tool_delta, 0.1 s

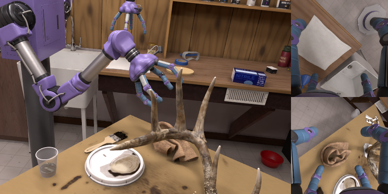R 112 387 935, 72 64 -29, -35 -3 -94, 140, tips 0 -80 179, 80 0 179, 0 79 179, -80 0 179. L -87 286 1712, 0 100 0, -10 0 -100, 195, tips 0 110 179, 110 0 179, 0 -110 179, -110 0 179. Camera 583, 4 41 91, 100 -9 0

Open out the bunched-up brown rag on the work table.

R504507513496487507501t500499500i500500500m500500500r500500500 L500500500500500500500
